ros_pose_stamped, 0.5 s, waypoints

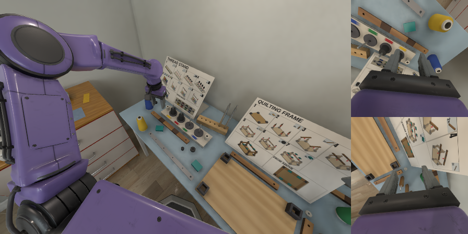R 387 -467 1056, 8 3 -100, 75 -65 4, 63. L 548 267 983, 5 -1 -100, 9 100 -1, 50. Base. Camera 124 24 1442, 61 21 -77, 32 -95 0
right_pose: {position: {x: 0.3872, y: -0.4668, z: 1.0562}, orientation: {x: 0.909, y: 0.415, z: 0.042, w: 0.002}}
right_gripper: {position: 0.0634}
left_pose: {position: {x: 0.5477, y: 0.2672, z: 0.9829}, orientation: {x: 0.046, y: 0.999, z: -0.004, w: 0.024}}
left_gripper: {position: 0.0501}
base: {forward: 0.0000, left: 0.0000, turn_left: 0.000}

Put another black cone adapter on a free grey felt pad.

right_pose: {position: {x: 0.3329, y: -0.5940, z: 1.0568}, orientation: {x: 0.965, y: 0.257, z: 0.053, w: 0.006}}
right_gripper: {position: 0.0604}
left_pose: {position: {x: 0.5203, y: 0.3196, z: 0.9823}, orientation: {x: 0.047, y: 0.999, z: 0.000, w: 0.000}}
